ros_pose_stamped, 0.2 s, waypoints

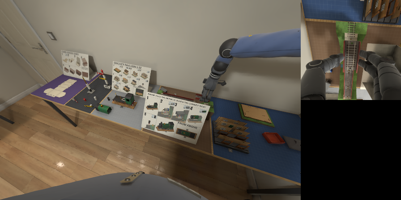R 745 -278 198, -1 1 -100, -99 13 1, 38, tips 0 -30 176, 15 31 177, -15 30 178. Base. Camera 135 9 748, 66 14 -73, 20 -98 -1
pose: {position: {x: 0.7446, y: -0.2779, z: 0.1980}, orientation: {x: -0.658, y: 0.753, z: 0.008, w: 0.000}}
gripper: {position: 0.0383}
thumb: {thumb_x: 0.0000, thumb_y: -0.0302, thumb_z: 0.1761}
index: {index_x: 0.0152, index_y: 0.0306, index_z: 0.1774}
middle: {middle_x: -0.0152, middle_y: 0.0304, middle_z: 0.1778}
base: {forward: 0.0000, left: 0.0000, turn_left: 0.000}

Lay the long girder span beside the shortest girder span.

pose: {position: {x: 0.7471, y: -0.2837, z: 0.1715}, orientation: {x: -0.661, y: 0.751, z: 0.002, w: 0.003}}
gripper: {position: 0.0236}
thumb: {thumb_x: 0.0000, thumb_y: -0.0124, thumb_z: 0.1707}
index: {index_x: 0.0152, index_y: 0.0171, index_z: 0.1740}
middle: {middle_x: -0.0152, middle_y: 0.0159, middle_z: 0.1735}
base: {forward: 0.0000, left: 0.0002, turn_left: 0.000}
